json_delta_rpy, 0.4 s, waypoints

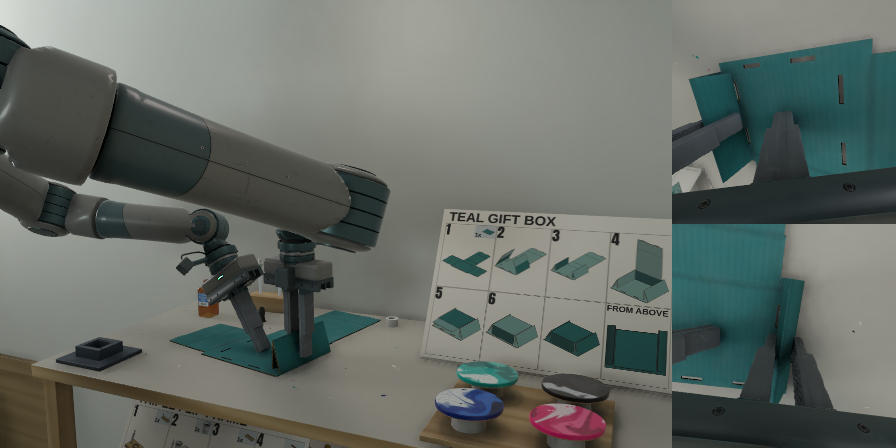R 636 -25 27, 0 -2 -100, 16 -99 2, 19. L 618 66 16, 10 -54 -84, -14 82 -55, 0. Base. Camera -81 -884 421, 68 72 -15, 73 -69 -1

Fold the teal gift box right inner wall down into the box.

{"right": {"position": {"x": 1.2, "y": -4.6, "z": -0.5}, "rotation": {"roll": 0.7, "pitch": -0.1, "yaw": 0.4}, "grip": 0.26}, "left": {"position": {"x": -1.0, "y": -2.1, "z": -13.9}, "rotation": {"roll": 0.3, "pitch": 0.3, "yaw": -0.2}}, "base": {"forward": 0.0, "left": 0.1, "turn_left": 0.0}}
